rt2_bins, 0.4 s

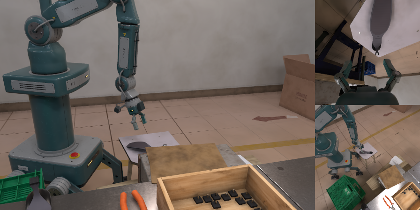R 433 -7 618, 37 -13 -92, 19 98 -6, 70. Base. Camera 690 -955 1115, -18 91 -37, 98 20 2

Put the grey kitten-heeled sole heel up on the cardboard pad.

0 124 153 99 136 113 126 1 128 128 128
